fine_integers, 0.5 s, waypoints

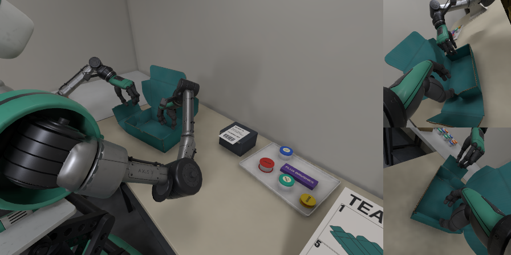R 524 -97 100, 0 2 -100, 18 98 2, 41, tips 15 19 124, 24 75 125, 6 75 125, -10 40 66, -21 39 59. L 532 125 140, 4 -23 -97, -25 94 -23, 29, tips 15 -25 124, 24 -69 125, 6 -69 125, -10 -40 66, -21 -39 59. Base. Camera -36 -558 576, 70 43 -57, 51 -86 -2
52374,-9715,9973,-2883,-31259,-314,4136,1496,1874,12414,2421,7511,12514,618,7511,12495,-1010,4017,6587,-2123,3882,5924,53235,12465,14022,-3937,30861,-3636,2896,1547,-2502,12384,2375,-6888,12497,617,-6908,12460,-968,-4046,6596,-2123,-3941,5945,0,0,0

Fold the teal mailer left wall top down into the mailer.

51830,-4688,2938,-5745,-30877,30,4197,1508,1820,12415,2418,7558,12512,613,7541,12491,-974,4079,6631,-2062,3883,5852,55571,22942,13107,-3176,29609,-8759,2874,1482,-2453,12455,2346,-6902,12501,617,-6824,12536,-989,-4041,6632,-2136,-3918,5987,7,7,-4
